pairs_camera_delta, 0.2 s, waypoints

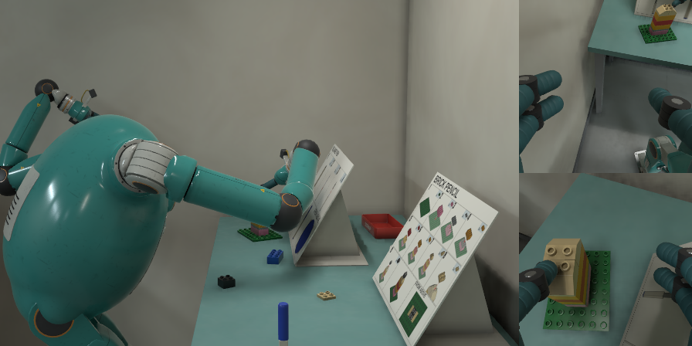R 49 64 2089, -34 51 79, 89 -8 44, 82, tips 0 -50 147, 12 50 148, -12 49 148. L -463 -127 2185, 81 54 23, 17 16 -97, 72, tips 0 45 145, 12 -44 147, -12 -44 147. Base. Camera 548, -1 -99 -17

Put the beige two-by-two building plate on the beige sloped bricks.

R: position x=+0 y=+0 z=+0 rotation rx=+0.0 ry=-0.3 rz=-0.4 grip=+44 thumb thumb_x=+0 thumb_y=-25 thumb_z=-1 index index_x=+0 index_y=+25 index_z=-2 middle middle_x=+0 middle_y=+24 middle_z=-1 | L: position x=+0 y=+0 z=+0 grip=+1 thumb thumb_x=+0 thumb_y=+0 thumb_z=+0 index index_x=+0 index_y=+0 index_z=+0 middle middle_x=+0 middle_y=+0 middle_z=+0 | base forward=+0 left=+0 turn_left=+0.0
